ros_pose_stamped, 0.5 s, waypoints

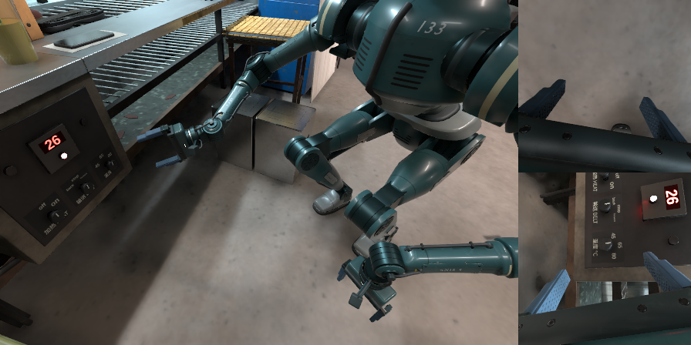R 650 -335 453, 96 -19 -20, 21 4 98, 110. L 295 274 239, 0 0 -100, 0 -100 0, 110. Camera 671 345 935, -38 -62 -68, -86 51 3
right_pose: {position: {x: 0.6498, y: -0.3355, z: 0.4530}, orientation: {x: 0.579, y: 0.515, z: 0.383, w: 0.503}}
right_gripper: {position: 0.1097}
left_pose: {position: {x: 0.2950, y: 0.2737, z: 0.2393}, orientation: {x: 1.000, y: 0.000, z: 0.000, w: 0.000}}
left_gripper: {position: 0.1100}

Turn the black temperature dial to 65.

right_pose: {position: {x: 0.6383, y: -0.3333, z: 0.4551}, orientation: {x: 0.578, y: 0.516, z: 0.383, w: 0.503}}
left_pose: {position: {x: 0.2951, y: 0.2735, z: 0.2396}, orientation: {x: 1.000, y: 0.000, z: 0.000, w: 0.000}}
